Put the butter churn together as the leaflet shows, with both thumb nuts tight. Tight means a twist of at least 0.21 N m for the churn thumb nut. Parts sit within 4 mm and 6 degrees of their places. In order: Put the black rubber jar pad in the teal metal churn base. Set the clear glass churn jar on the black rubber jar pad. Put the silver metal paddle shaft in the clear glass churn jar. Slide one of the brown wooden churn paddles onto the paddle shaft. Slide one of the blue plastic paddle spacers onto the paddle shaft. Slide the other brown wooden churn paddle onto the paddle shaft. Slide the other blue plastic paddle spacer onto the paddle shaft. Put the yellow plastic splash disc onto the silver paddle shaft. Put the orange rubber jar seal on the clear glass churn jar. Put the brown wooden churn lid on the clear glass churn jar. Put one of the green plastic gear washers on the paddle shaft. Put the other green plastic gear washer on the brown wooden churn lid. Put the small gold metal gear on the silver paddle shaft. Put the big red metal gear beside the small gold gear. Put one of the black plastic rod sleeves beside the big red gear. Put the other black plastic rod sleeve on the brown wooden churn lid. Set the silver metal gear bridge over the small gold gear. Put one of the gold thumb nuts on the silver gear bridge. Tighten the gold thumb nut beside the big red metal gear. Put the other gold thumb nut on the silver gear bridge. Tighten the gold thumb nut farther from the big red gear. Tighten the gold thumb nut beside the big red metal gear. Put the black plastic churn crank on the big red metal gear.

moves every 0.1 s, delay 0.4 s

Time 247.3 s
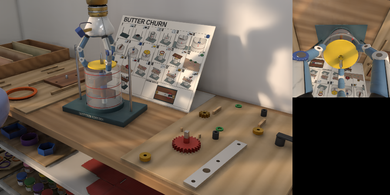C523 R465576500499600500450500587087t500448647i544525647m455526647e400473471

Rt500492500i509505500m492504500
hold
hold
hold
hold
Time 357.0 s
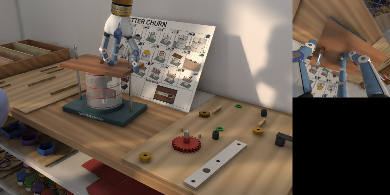C523 R477574493483598507414482548057t500424645i511511646m487513646e413482470

Rt500483489i518510501m486508501
Rt500482486i515509501m494504504
Rt500485488i513507499m495504502
hold
Rt500499498
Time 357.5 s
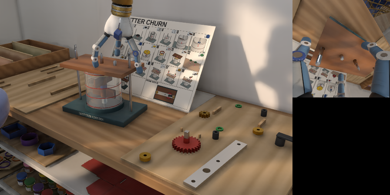C523 R477574493483598507414482548136t500412643i556532646m434537642e413482470

Rt500503502
Rt500504503
Rt500504504
Rt500504504
Rt500505504
Rt500505504
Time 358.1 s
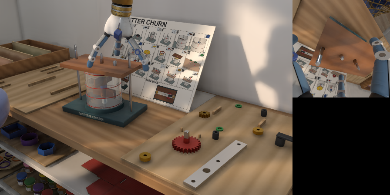C523 R477574493483598507414482548142t500394629i573542645m427542645e413482470

Rt500505504
Rt500505503
Rt500504503
Rt500504503
Rt500504503
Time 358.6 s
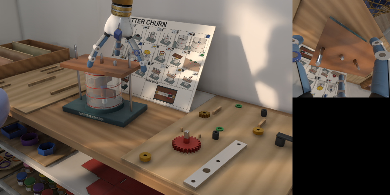C523 R477574493483598507414482548142t500400635i573542645m426542645e413482470

Rt500505503
Rt500505503
Rt500505503
Rt500504503
Rt500503502
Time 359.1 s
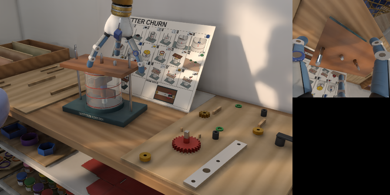C523 R477574493483598507414482548142t500408641i573542645m426542645e413482470

hold
hold
R500495500
R500489500
R500484500
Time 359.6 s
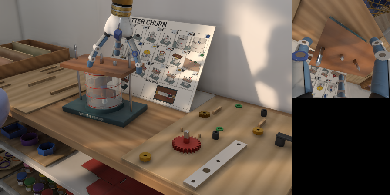C523 R477574493483598507414482548142t500414645i573542645m426542645e413482470

R500481500
R499476500
R499473501499501500500
R498476503498505499500
R498481506498510497500
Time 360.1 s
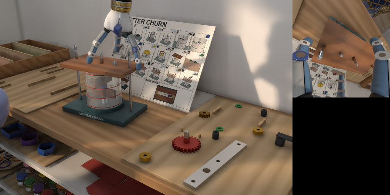C523 R477570493483598507414482548142t500415645i573542645m426542645e412481470

R496486508498514496500
R494490510497516496500
R494492511497516496500
R495492512497516496500
R495493511497515496500
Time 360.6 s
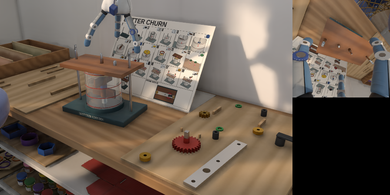C523 R477557495486599506418485555142t500415645i573542645m427542645e407477470

R495493509497513497500
R496494507498511497500
R497496506499509498500
R498497504499506499500
R499498503499504499500
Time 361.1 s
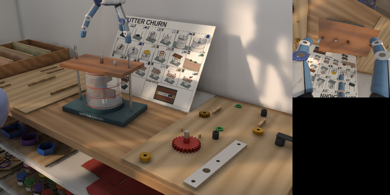C523 R474552500495600503437495577142t500415645i573542645m427542645e400474472

R499499501499502499500
hold
hold
hold
hold
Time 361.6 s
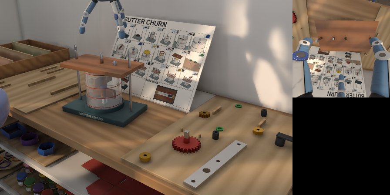C523 R473550503499600500449499586142t500415645i573542645m427542645e398473474

Rt500501500i499500500m501499501
Rt500502501i499499501m502499501
Rt500502501i498499501
Rt500502501m502499501
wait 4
B500499500
B500495500
B500489500
B500483500
B500477500
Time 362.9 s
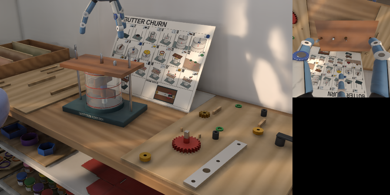C523 R473550503499600500450500586142t500418646i572541646m429541646e397473474

B500471500
R501500500 B501466500
B501462500
B500457500
B500453501
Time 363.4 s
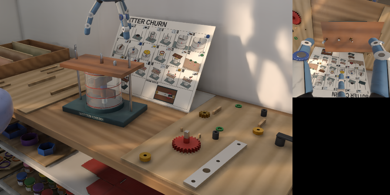C523 R478550498500600500450500586142t500418646i572541646m429541646e403473469

B501450501
B501447500
B501445500
B500444500
B500443500
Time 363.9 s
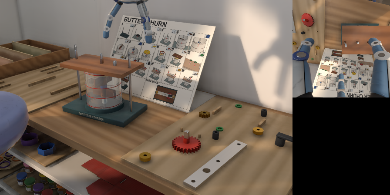C523 R495550484500600500450500586142t500418646i572541646m429541646e419473455

B501442500
B501442501
B501444501
B500446500
B500447500
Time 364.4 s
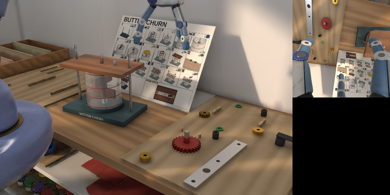C523 R518550465500600500449500586142t500418646i572541646m429541646e442473436

B501450500
B501454500
B500458500
B500462500
B501467500
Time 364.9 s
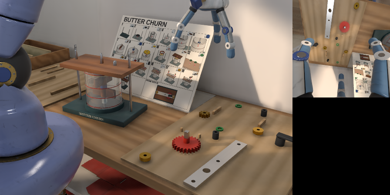C523 R539550448499600500449500586142t500418646i572541646m429541646e466473417

B501472501
B500478501
B500484500
R499499500 B500490500
B500495500
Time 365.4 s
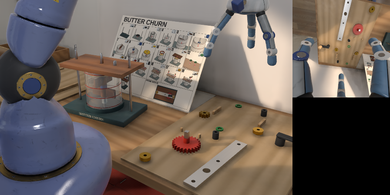C523 R558550432499600500449500586142t500418646i572541646m429541646e483473403

hold
hold
hold
R499503502t500502501i497498501m503498501
R498506504t500507503i491495504m509495504
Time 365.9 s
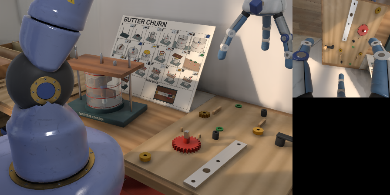C523 R564550427499600500449500586142t500418646i572541646m429541646e489473398

R498508506t500505500i495497500m505497500
R498510508t500506499i495497499
R497514510t500506498m500500498
R496517512t500503499i497499499m503498499
R495519514t500507500i493496500m508495500
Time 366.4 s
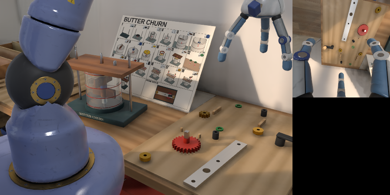C523 R564551428500600500449500586142t500420647i569540647m432539647e489473398

R495522515t500509500i490494500m510494500
R495523516t500509500i490494500m510494500
R494523517t500507500i490494500m510494500
R494523517t500505500i490494500m510494500
R495524517t500505500i490494500m510494500
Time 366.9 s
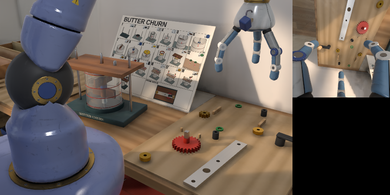C523 R562561435499600500449500586122t500431647i560535647m440534647e491474401

R495524517t500507500i490494500m510494500
R494524517t500508500i490494496m510494497
R494523517t500509500i490494493m510494493
R494523517t500509500i489494489m511494489
R495525516t500509499i489494489m511494488
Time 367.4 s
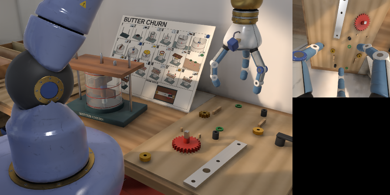C523 R559573443499600500449500586094t500441647i546526647m454527647e494478406

R495527515t500511493i490494492m510495492
R496529513500501500500t500512489i492495496m509495496
R496530511t500512488i498499499m503498499
R497530508501500500500t500511492i497498500m503498500
R498528506t500508496i498499500
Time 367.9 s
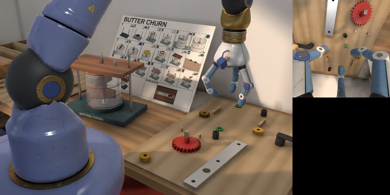C523 R556588453499600500449500586057t500455646i528516635m472516635e498483413

R499523505t500507499
R499519504t500496502i496498498m504498498
R499514503t500499500i491495495m509495495
R499509501t500498499i500500501m501500500
R500504501t500503498i502501501
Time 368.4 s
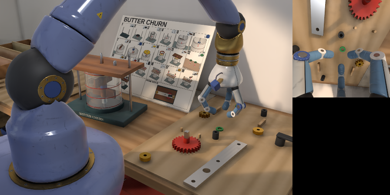C523 R555602458499600500450499586037t500471633i522513633m478513633e503490419

Rt500504500i505503503m495503503
R500500500t500504500
hold
hold
hold
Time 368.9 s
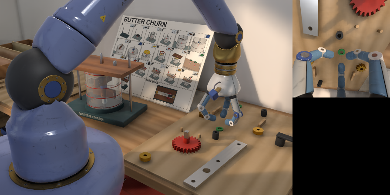C523 R555609459499600500450499586032t500472632i519511632m481511632e505494421

R500504500
R499508499
R499509499
R500509500
R500508500
R500506500
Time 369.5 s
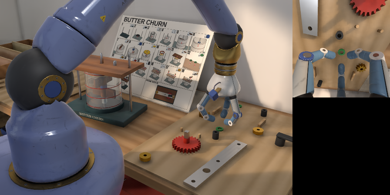C523 R554610459499600500450499586032t500476633i521512633m479512633e506494422

R500504500
R500504500
R500504500
R500504500
hold
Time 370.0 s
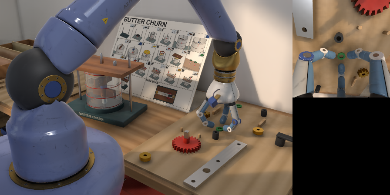C523 R554615459499600500450499586032t500476633i521512633m479512633e507496423

hold
R500500499
hold
hold
hold
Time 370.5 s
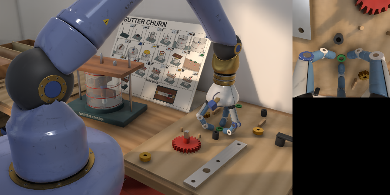C523 R554617459499600500450499586032t500476633i521512633m479512633e508498423

R500500501
R500501501
hold
hold
R499501500
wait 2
R500502500t500503500i498499500m502499500
Rt500505500i496498500m504498500
Rt500505500
Rt500504500i496498500m504498500
Ri496498500m504498500
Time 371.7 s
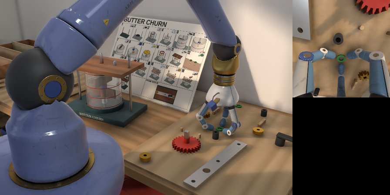C523 R554617459499600500450499586032t500476633i521512633m479512633e508498423

Rt500503500i496498500m504498500
Ri496498501m504498501
Rt500503501i496498501m504498501
Rt500499500i500499500m500499500
Rt500501498i497498497m503498497
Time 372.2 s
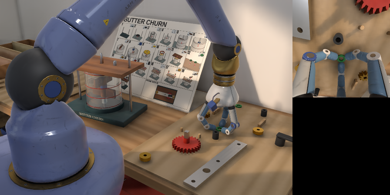C523 R554617459499600500450499586021t500482632i516509632m484510632e508498423

Rt500502498m504498497
R500501499t500504498i496498497
Rt500503499i496498498m504498498
hold
Rm504497498
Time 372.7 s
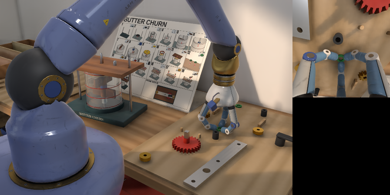C523 R554617460499600500450499586016t500483632i513508632m486508632e508498423

hold
R500499500
R500496500
R500493500
R499492500
R500491500
R500490500
R500491500
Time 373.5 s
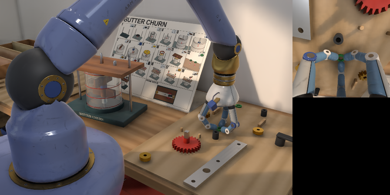C523 R554617459499600500450499586016t500483632i513508632m486508632e508497423

R500492500
R500494500
hold
hold
hold
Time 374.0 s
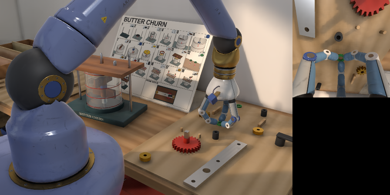C523 R554612459499600500450499586016t500483632i513508632m486508632e506495422

R500495500
R500489500
R500484500
R499481501
R495478503
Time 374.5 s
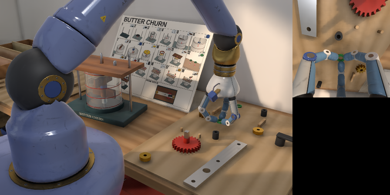C523 R554610459499600500450499586016t500483632i513508632m486508632e506494422

R489476505
R481474508
R474473511
R470471513
R469469513
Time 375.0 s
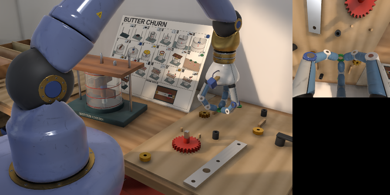C523 R553600460499600500450499586016t500483632i513508632m487508632e502490419

R469468514
R468468514
R468468514i497497499m504497497
R469469514
R469470514
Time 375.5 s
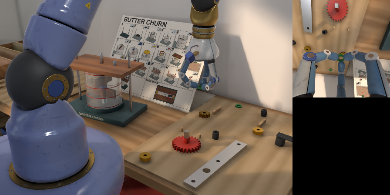C523 R538584467500600500450499586016t500483632i513508632m487508632e490480417

R468471514
R466474515
R465478515
R464481516
R463484517
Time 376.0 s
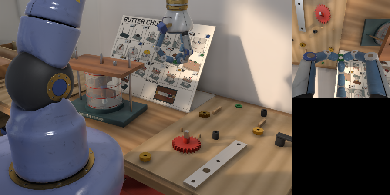C523 R521567475500600500450499586015t500483632i513507633m487508632e479473414

R461490518
R460495518
R459498518
R459500518
R461500517
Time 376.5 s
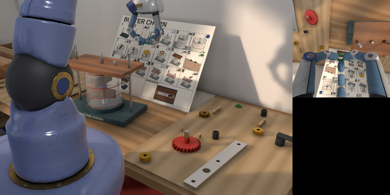C523 R501557484499600500450500587015t500483632i513507633m487507632e471471413

R465500516
R469501513
R474503511i496498497m503497498
R479506509e492503508
R484507507
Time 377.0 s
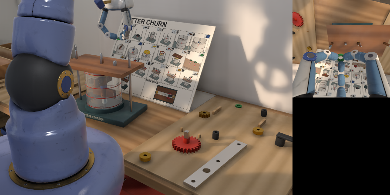C523 R479556494499600500450500587015t500483632i513507633m487507632e466472417

R488506505
R492505503
R496503502
hold
hold
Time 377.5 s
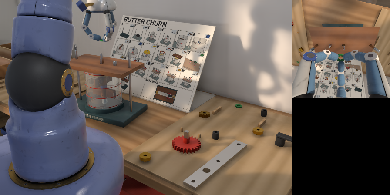C523 R467558500499600500450500586015t500483632i513507632m486507632e462474422

hold
hold
R500503499
R499507499
R499510500
R499511500
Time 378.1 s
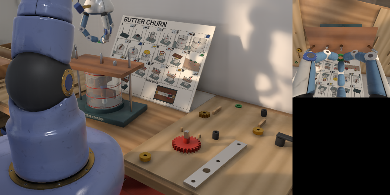C523 R466560501499600500450499586015t500483632i513507632m486507632e462474423

R499511499
R499510499
R500509499
R500508500
R500508500
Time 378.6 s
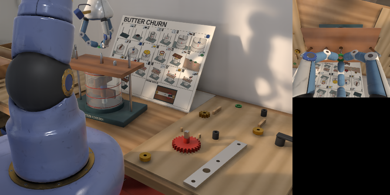C523 R465563501499600500450499586015t500483632i513507632m486507632e462475424

R499508500
R500507500
R500506500
hold
R500501500
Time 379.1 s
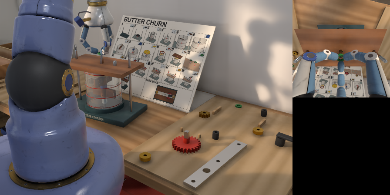C523 R465569500499600500450499586015t500483632i513507632m486507632e462476426

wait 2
R500502499
R500505499
R500506499
R500506500
R500505500
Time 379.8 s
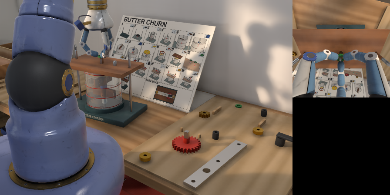C523 R465571501499600500450499586015t500483632i513507632m486507632e462476426

R500505500
R500506500
R501505499
R501503499
hold
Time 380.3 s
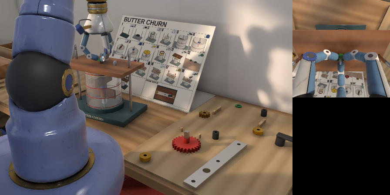C523 R465574500499600500450499586015t500483632i513507632m486507632e462477427

hold
Ri497498498m502498499
Rt500501499i499499499m501499499
Rt500499500i501500500m499500500
Rt500498500i501501500m499501500
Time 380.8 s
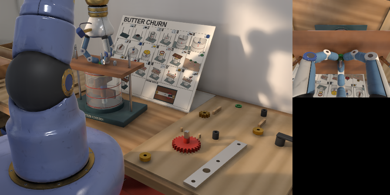C523 R465576500499600500450499586015t500483632i513507632m486507632e463477428

Rt500497500i502501500m498501500
Rt500494500i506504500m494504500
Ri507504500m494504500
Rt500496500i506504500
hold
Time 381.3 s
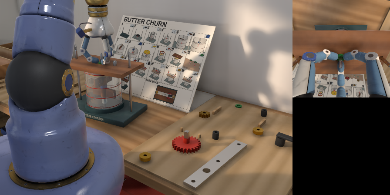C523 R465576500499600500450499586016t500482632i514507632m486507632e462477428

hold
hold
Rm499501500
hold
hold
hold
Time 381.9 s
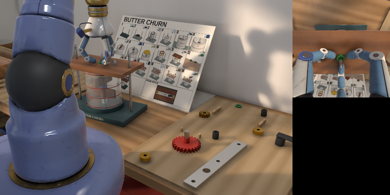C523 R465576500499600500450499586032t500476632i521512632m479512632e463477428

R500495500
R499489500
R499483500
R500479500
R501475500
R502472499t500499500
R507473497500499500500
R515477494499498500500t500497500i502501500m498501500
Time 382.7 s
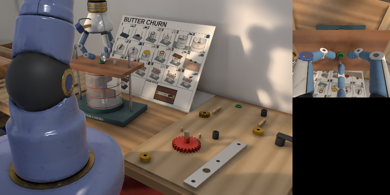C523 R465572500499600500450499586033t500476632i521512632m479512632e462476426

R527485489499497500500
R536495485500495500500i503502500m498502500
R541500482500494500500t500497500i503502500m497502500
R543502481500494500500t500498500
R544502482500495499500t500496500i503502500m496502500
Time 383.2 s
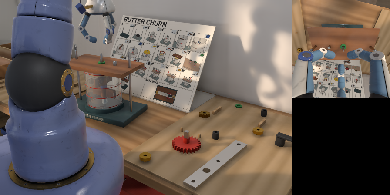C523 R468558499499600500449499586034t500474632i521512632m478512632e462473421

R544502482499495499500t500498500i502501500m498501500
R544502482499494500500t500496502i504502502m496502502
R544502482500494500500t500497503i504502503m497502503
R543504483500494499500t500495505i504503505m496502505
R542506485500495499500t500498503i502501503m498501503
